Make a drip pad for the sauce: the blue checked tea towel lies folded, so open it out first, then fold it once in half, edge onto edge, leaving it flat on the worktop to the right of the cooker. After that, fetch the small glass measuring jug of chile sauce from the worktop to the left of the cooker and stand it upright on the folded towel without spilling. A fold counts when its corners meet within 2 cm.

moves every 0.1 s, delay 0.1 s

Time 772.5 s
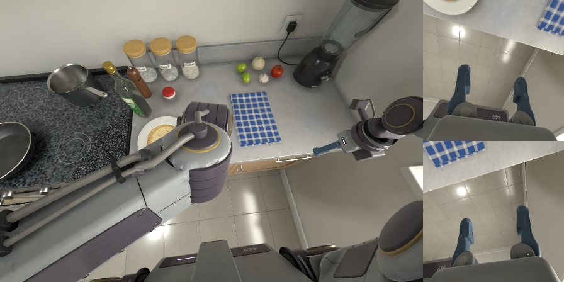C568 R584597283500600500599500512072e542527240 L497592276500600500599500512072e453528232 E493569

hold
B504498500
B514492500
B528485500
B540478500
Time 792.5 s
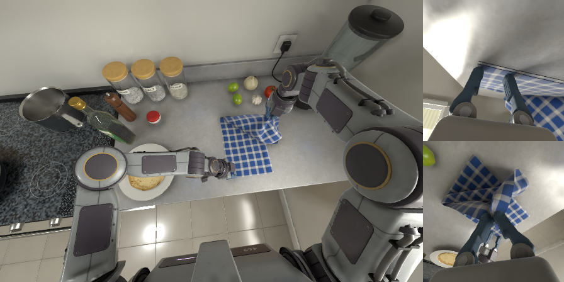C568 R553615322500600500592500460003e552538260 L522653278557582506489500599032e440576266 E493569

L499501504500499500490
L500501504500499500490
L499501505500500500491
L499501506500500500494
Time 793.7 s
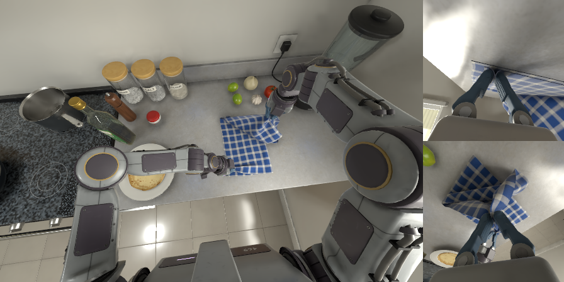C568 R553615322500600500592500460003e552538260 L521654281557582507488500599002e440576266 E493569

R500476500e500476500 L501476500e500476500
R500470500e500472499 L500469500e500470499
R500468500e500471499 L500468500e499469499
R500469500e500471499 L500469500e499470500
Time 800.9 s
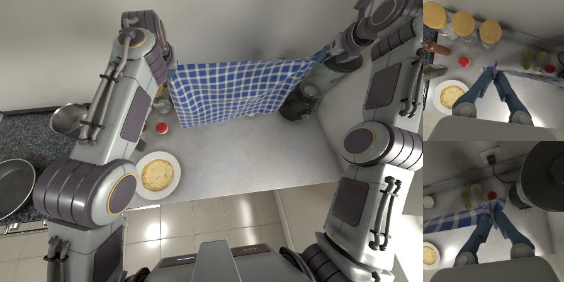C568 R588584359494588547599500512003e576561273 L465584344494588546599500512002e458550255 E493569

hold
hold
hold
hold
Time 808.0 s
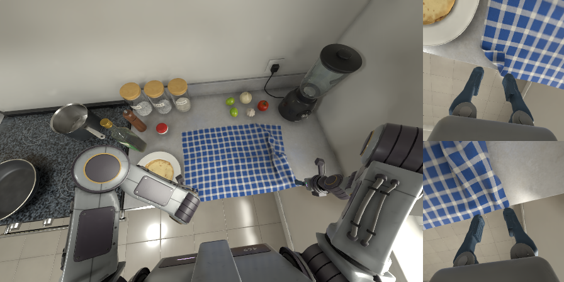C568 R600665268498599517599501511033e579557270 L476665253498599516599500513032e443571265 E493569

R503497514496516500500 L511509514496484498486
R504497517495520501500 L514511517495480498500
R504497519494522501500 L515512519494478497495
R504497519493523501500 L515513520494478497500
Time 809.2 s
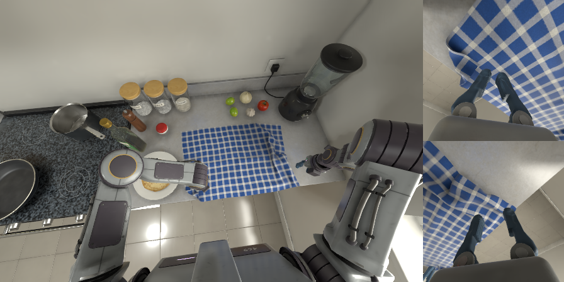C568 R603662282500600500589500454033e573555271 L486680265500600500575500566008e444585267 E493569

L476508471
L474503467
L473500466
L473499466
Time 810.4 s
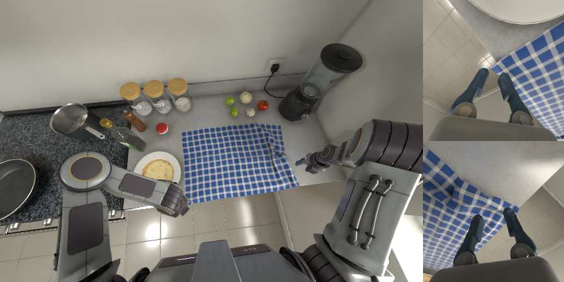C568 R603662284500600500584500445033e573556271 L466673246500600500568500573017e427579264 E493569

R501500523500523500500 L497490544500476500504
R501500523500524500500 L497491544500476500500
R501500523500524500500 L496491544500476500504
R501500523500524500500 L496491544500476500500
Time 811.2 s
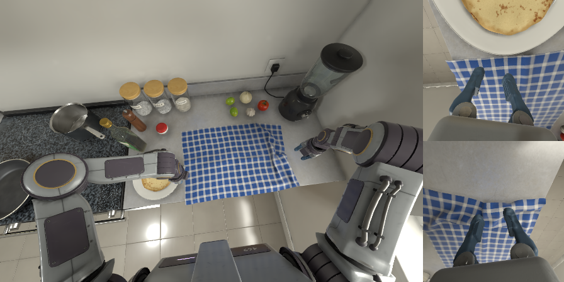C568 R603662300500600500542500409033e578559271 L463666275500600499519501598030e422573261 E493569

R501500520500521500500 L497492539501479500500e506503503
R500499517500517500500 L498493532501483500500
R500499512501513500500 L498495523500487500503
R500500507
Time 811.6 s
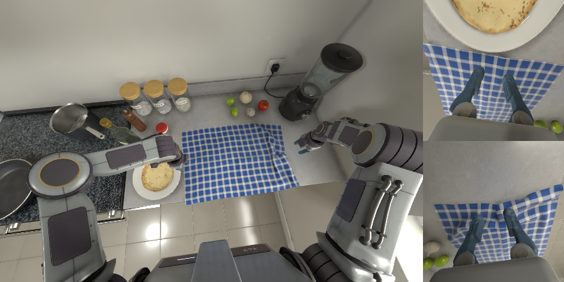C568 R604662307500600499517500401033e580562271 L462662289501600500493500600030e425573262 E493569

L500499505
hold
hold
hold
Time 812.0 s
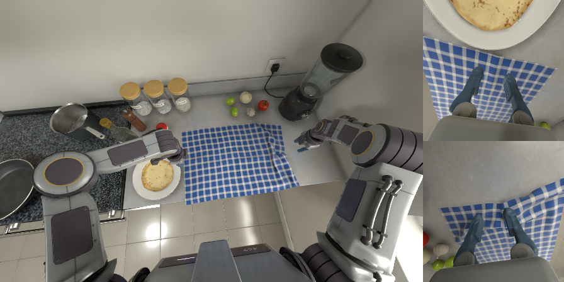C568 R604662309500600500512500401033e580562272 L462662291501600500489500599033e425574262 E493569

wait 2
R498504503
R494510506
R488519512
R483527516
R481533520
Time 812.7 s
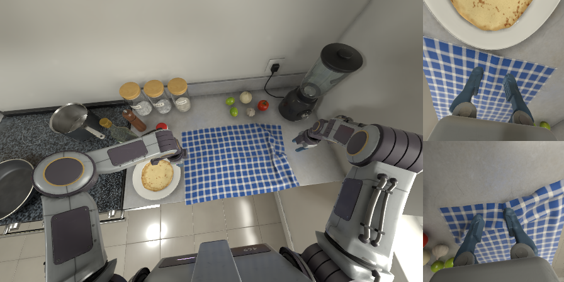C568 R602665310500600500512500401033e580565273 L462662291501600500489500599033e425574262 E493569

R480535520
R484532516
R489528511
R494523506
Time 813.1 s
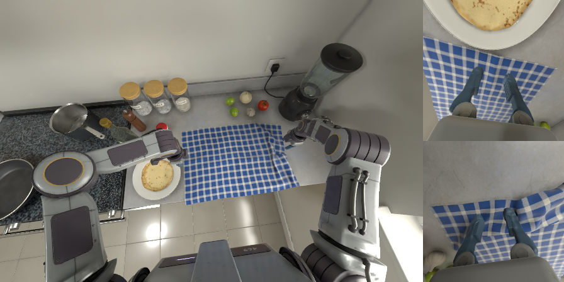C568 R596676317500600500512500401033e577576277 L462662291500600500489500599033e425574262 E493569

R497519503
R499514501
R500510501
hold
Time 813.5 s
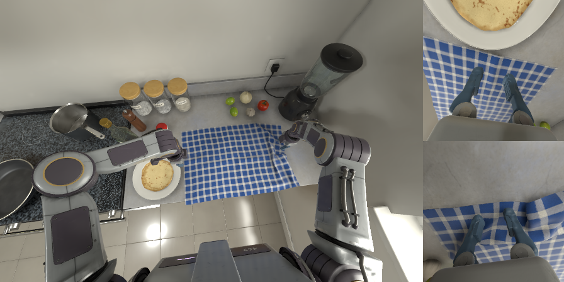C568 R594684318500600500512500401033e577584277 L462662291501600500489500599033e425574262 E493569

hold
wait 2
R500501500
R500504500
R500505500
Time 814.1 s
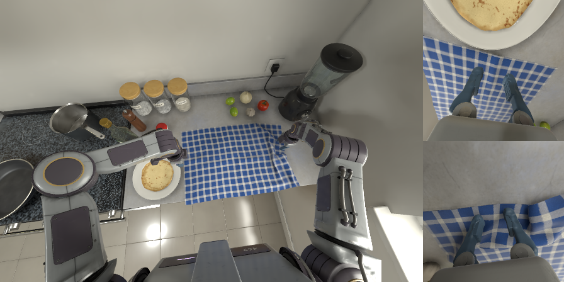C568 R594685319500600500512500401033e577585277 L462662291501600500489500599033e425574262 E493569

R500500500
hold
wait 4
R502500501
R504500503
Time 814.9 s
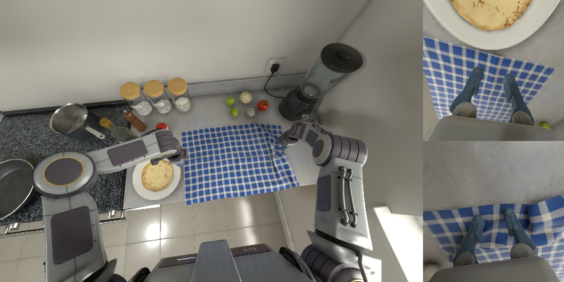C568 R594684319500600500512500401033e577585277 L462662291501600500489500599033e425574262 E493569

R508500507
R512500511
R515500514
R516501515
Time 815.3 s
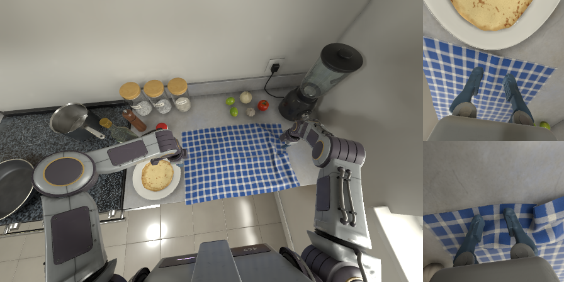C568 R597684321500600500512500401033e578587277 L462662291501600500489500599033e425574262 E493569

R516501515
R515501514
R512500511
R509500508
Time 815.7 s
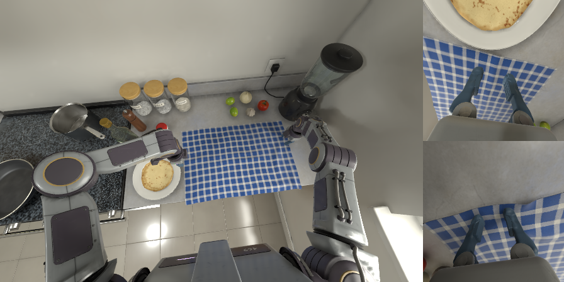C568 R603684327500600500512500401033e581598275 L462662291501600500489500599033e425574262 E493569

R505496504
R502491501
R502482496
R502475490
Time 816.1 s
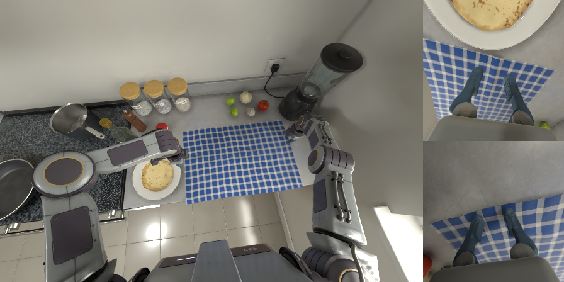C568 R604682327500600500512501401033e582596275 L462662291501600500489500599033e425574262 E493569

R503469481
R505466472
R506467466
R506471464
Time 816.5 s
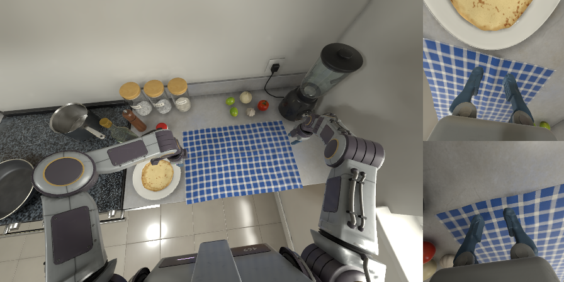C568 R605673321500600501513501401033e582582275 L462662291501600500489500599033e425574262 E493569

R505478469
R503485477
R502492486
hold
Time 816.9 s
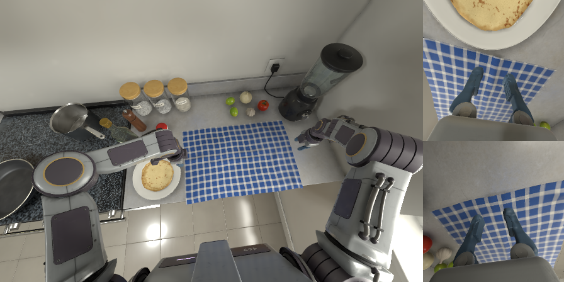C568 R607665311500600501513501401033e583567273 L462662291501600500489500599033e425574262 E493569

hold
hold
hold
R499504500 L501505500
R498509500 L503511500
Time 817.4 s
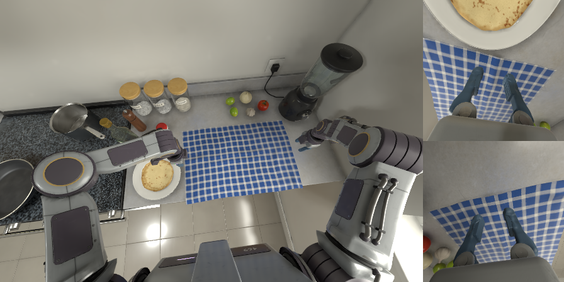C568 R607665310500600500512500401033e583566272 L462662291501600500489500599033e425574262 E493569

R497518500 L506522501
R496526499 L508530502
R495532499 L509537501500499500500
R496533499 L509537501
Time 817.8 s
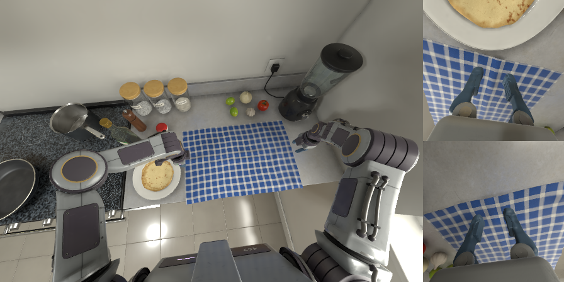C568 R606671310500600500512500401033e583570273 L464670292500600499488501599033e428578264 E493569

R496529500500500499500 L507533501
R498524499 L505527500
R498519500500499500500 L503521500
R499515500 L501516500
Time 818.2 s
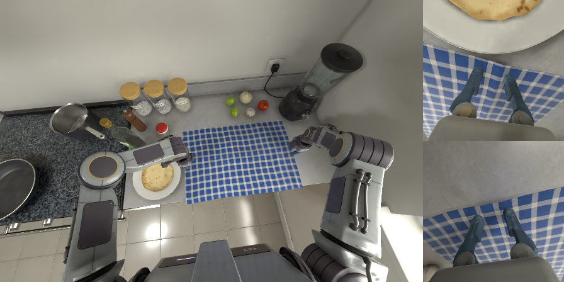C568 R605682310500600500513500401033e583580275 L466681292500600499488501599033e433587266 E493569

R500510500 L500511500
R500507500 L500507500
hold
hold
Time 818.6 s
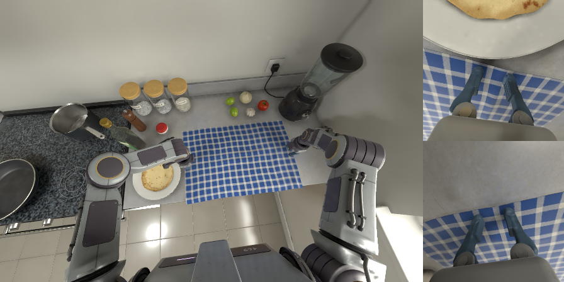C568 R605685310500600500513500401033e583582275 L466684292500600499488501599033e434589266 E493569

hold
R500502500500500500490 L500502500500500500490
R500502500500500500490 L500502500500500500490
R500502500500500500490 L500502500500500500490
R500502499500500500490 L500502499500500500490
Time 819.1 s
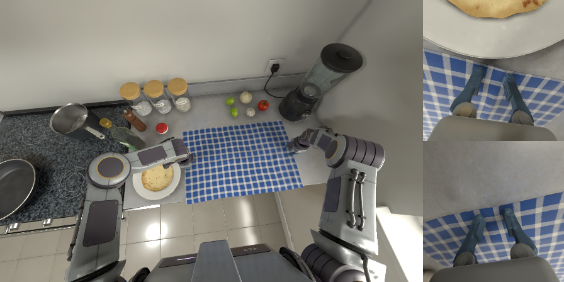C568 R605685310500600500513500401026e583582275 L466685292500600500488500599028e434589266 E493569

R500502499500500500490 L500502498500500500490
R500502499500500500490 L500502499500500500490
R499501499500500500492 L500502499500500500492
R499501499500500500495 L500501500500500500494
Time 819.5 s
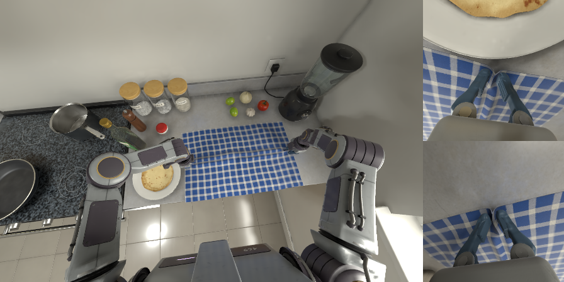C568 R605685310500600500513500401005e583583275 L466685292500600500488500599008e434589266 E493569

hold
R500500500
L499500500500500500495
hold
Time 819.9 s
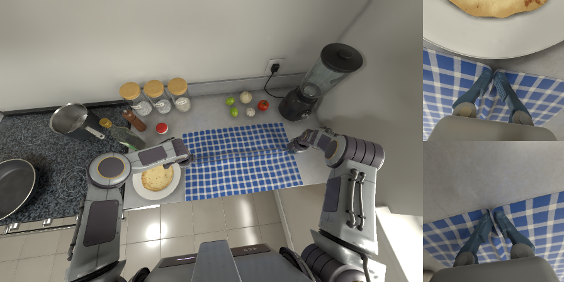C568 R604685310500600500513500401002e583583275 L466685292500600500488500599002e434589266 E493569

hold
hold
L500501499
hold
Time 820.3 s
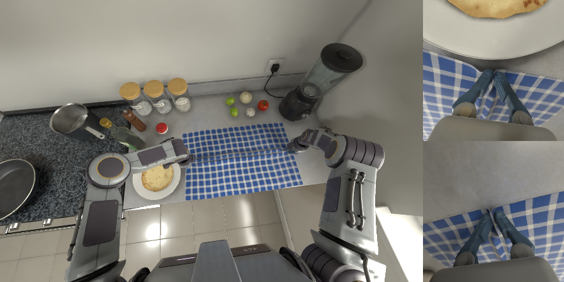C568 R604685310500600500513500401002e583583275 L466685292501600500488500599001e434589266 E493569

hold
hold
hold
R500499500 L500499500
R500495500 L500494500
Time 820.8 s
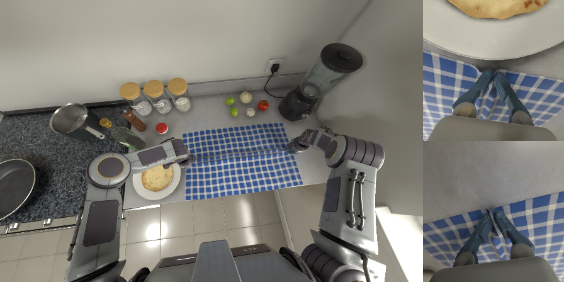C568 R604685310500600500513500401002e583583275 L466685292500600500488500599002e434589266 E493569

R500487500 L500487500
R500475501 L500476501
R500464502499501500500e494471499 L499465504
R499455507 L498456511499501500500
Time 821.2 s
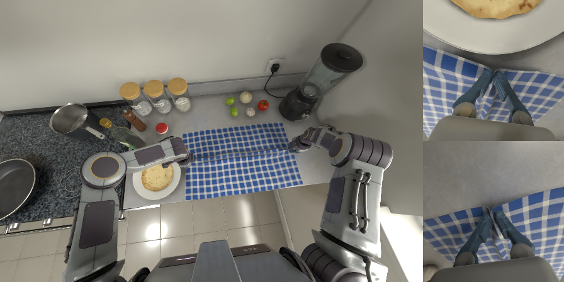C568 R604678310500600500513500401002e582576275 L466678292500600500488500599002e432584265 E493569

R498450511499502500500 L497450519499502500500
R497448516500502500500 L496447527
R497447519500503500500 L495447532500502500500
R496448521499503500500 L495447535500503500500
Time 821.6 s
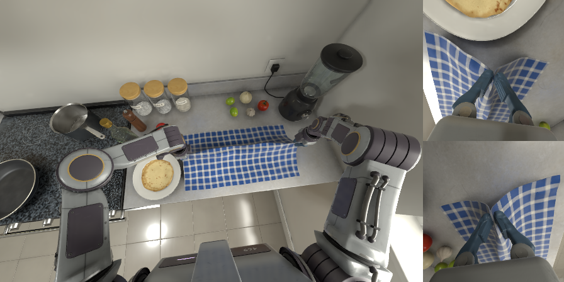C568 R604663314500600500511500401002e580567273 L465663299501600500489500599001e432576265 E493569

R495448522499503500500 L493448536499503500500
R493450525499503500500 L491451540499503500500
R491452528500504500500 L489456544500503500500
R488455532 L487461547500503500500
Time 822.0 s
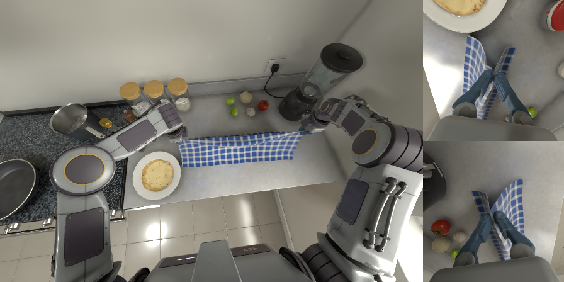C568 R602646322500600500508500400002e578559271 L463646312501600499493501600002e438568264 E493569

R485458533500503500500 L485466549501503500500
R481464531500503500500 L482472546502503500500
R477471526 L480478539502504501500
R476480519 L480488527
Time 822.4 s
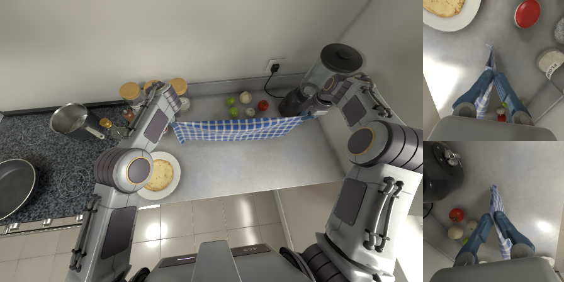C568 R595631334500600500504500400002e575560272 L456634329502600499495501600002e455576266 E493569

R480488512 L482497516
R488494506 L488502507
R494498503 L493502503
hold
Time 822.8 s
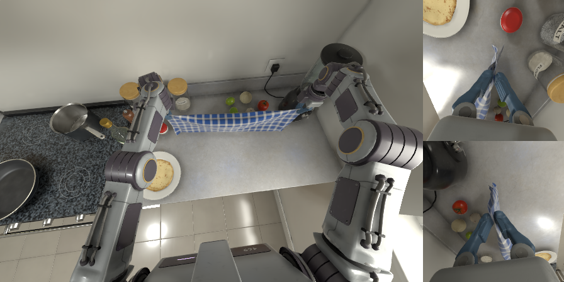C568 R590628337500600500503500400002e573560273 L451633333501600499497501600001e453581267 E493569

hold
hold
R500500500
hold
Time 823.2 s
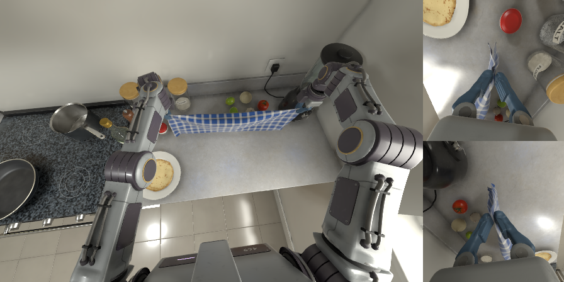C568 R590628337500600500503500400002e573561274 L451633333501600499497501600002e453581267 E493569

hold
hold
hold
hold
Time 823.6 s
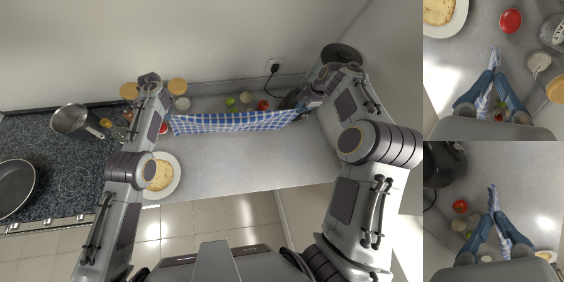C568 R590628337500600500503500400002e573561274 L451634333500600500497500600002e453581267 E493569

hold
hold
hold
hold
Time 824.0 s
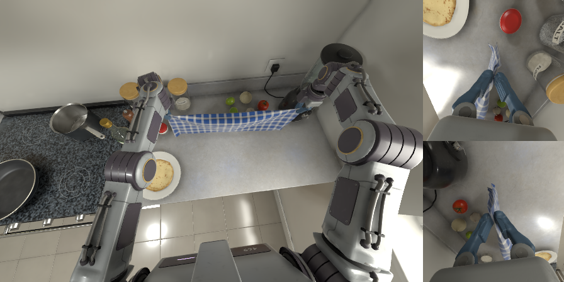C568 R590628337500600500503500400002e573561274 L451634333500600499497501600002e453581267 E493569

hold
R501502500 L501503499
R503505500 L504507498
R508509500500499500500 L508512495500499500500
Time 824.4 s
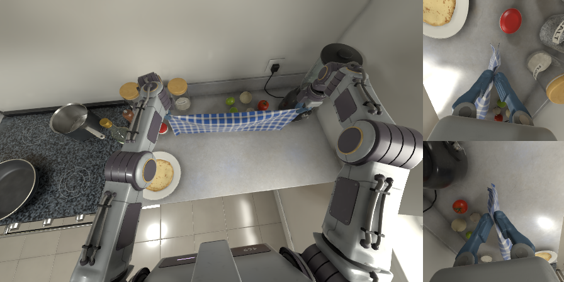C568 R590628337500600500503500400002e573561274 L451634333501600499497501600002e453581267 E493569

R512511500500498500500 L513515491500498500500
R517512500500497500500 L518516487500497500500
R520512499500497500500 L521515483500497500500
R522511499500497500500 L523513481500496500500
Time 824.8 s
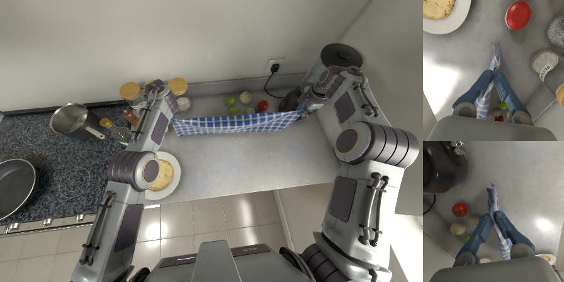C568 R594632337500600500506500400002e575564274 L456639330501600500495500600002e455580266 E493569

R523511498500497500500 L524513478499496501500e500488499
R521512494500497500500 L522511476499497501500e490484499
R519513489500497500500 L519510472499497500500e479484499
R514515480500497500500 L514506468e464482499
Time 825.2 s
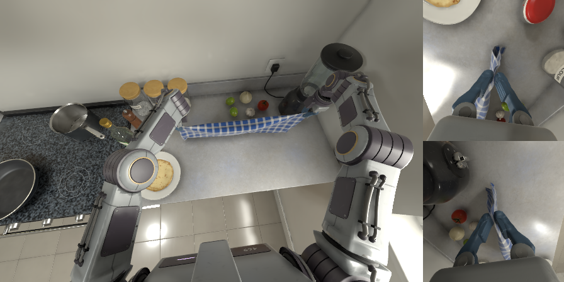C568 R603636335500600500510500400002e580568274 L464644321500600500490500599002e453575266 E493569

R510516472 L511503463500499500500e457481497
R507517465502499500500 L507502459501500500500e454482494
R505517460503500500500 L505503456503499500500
R503518457506500500500 L502505455506499500500
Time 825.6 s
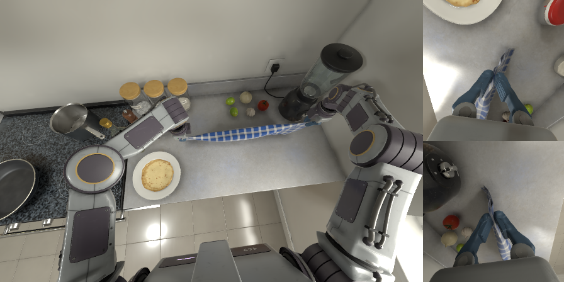C568 R605641327500600501512501401002e580563272 L467645310500600501489499599002e442570265 E493569

R501517455509500501500e499470484 L501506454508500500500
R500520455511500501500e502475484 L500511454511500501500
R499523455513500502500 L499517454512500501500
R498527456514500502500 L499525455514499501500
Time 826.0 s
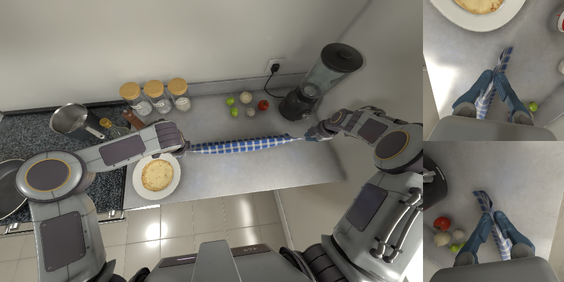C568 R606649310499599514512514402002e581551265 L467648293498599515489485598002e425568261 E493569

R499530457515500502500 L499530456514500501500
R500533458515500502500 L501534458515500501500
R501536460515500502500 L502536460514500501500
R502538461514500501500 L503538461514500501500
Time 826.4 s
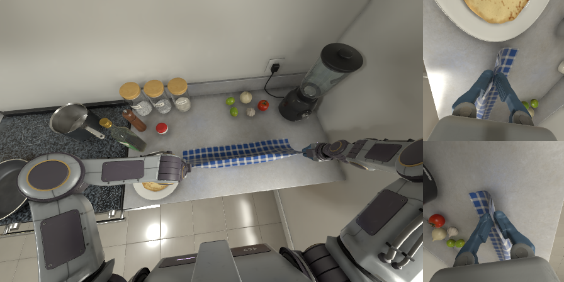C568 R606660296496595531511531406002e590552261 L467659279497595531489468594002e424573262 E493569

R504539463513500501500 L503539463512500502500
R504537465511500501500 L504537465511500502500e550531514
R505534467509500501500 L505534467509500501500e558527510
R504529471 L504528471e555520505
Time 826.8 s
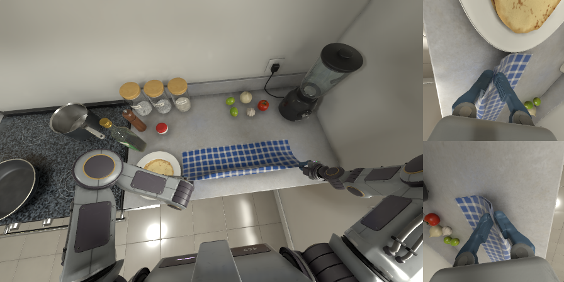C568 R607673284495590544511544411002e602564257 L468672267495590544490456589002e439584267 E493569

R504524474 L503523475503500500500
R503517481502500500500 L502517482
R502511487501500500519 L501511487501500500519
R501506493 L501507493
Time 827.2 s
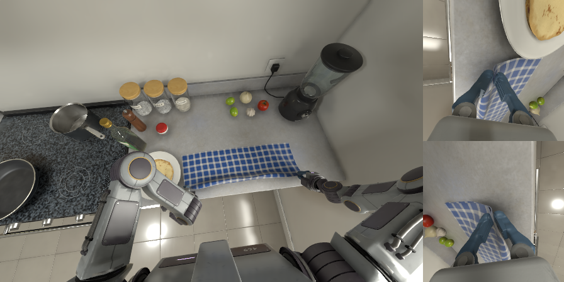C568 R608679277495588546511547412002e607570254 L469678260495589546489454588002e449589267 E493569

hold
hold
hold
hold
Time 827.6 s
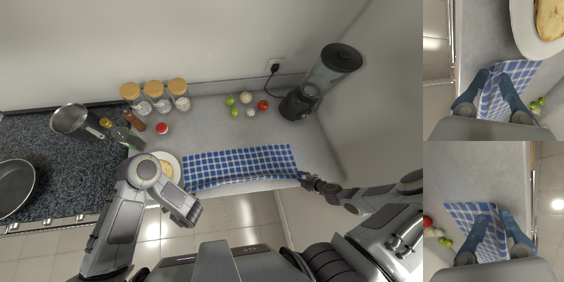C568 R608680276495588546511547412021e609571253 L469680259495588547489453588021e452591267 E493569

hold
hold
R500497498 L500496498e506495500
R500493495 L500492495499500500500e511489499
R501485492498500500500 L501485492498500500500e514481499
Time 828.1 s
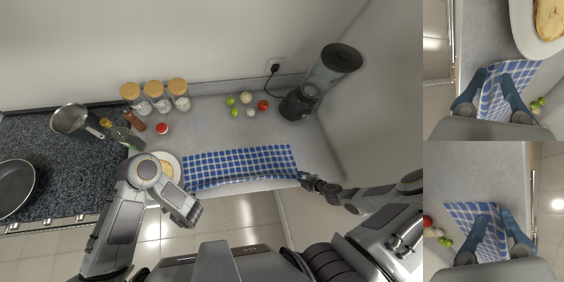C568 R608679275495588546511547412021e608571253 L469679258495588547489453588021e453590267 E493569

R501478492495500500500 L501479491495500500500e505474501
R501472494491500499500 L500472494491500500500
R500468498487500499505 L499468498487500499505
R499464504483500498500 L499464504483500498500
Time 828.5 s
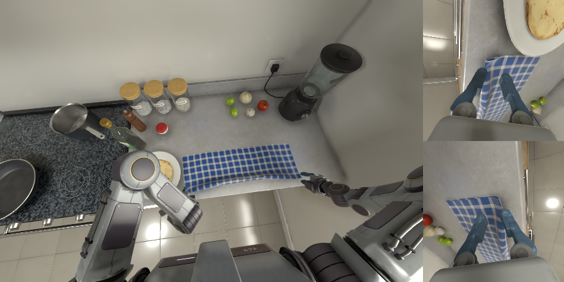C568 R608671273495592539512539409021e602561256 L469670256495592539489461591021e450579267 E493569

R499461510481501498510 L499461510481500498510
R499457517480501497500 L500457518480500497500
R498454523481501497506 L499454523481501497503e443462475
R497454526482500497500 L499453527482501496500e454470475
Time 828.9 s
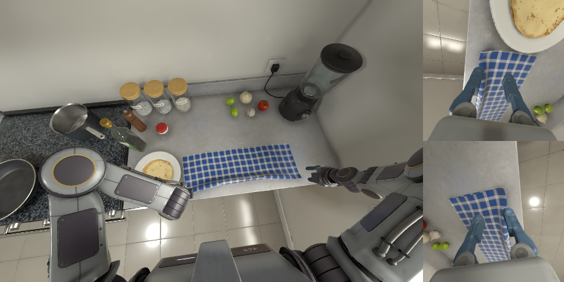C568 R608657277498598518512518402033e585547260 L469657261497598518488482598032e430564261 E493569

R497457527483500498500 L498456526483501497500e468477479
R497465522487500498500 L498464522487500497500
R498475517490500499500 L499474516491500498500
R498486509 L499485509495500499500
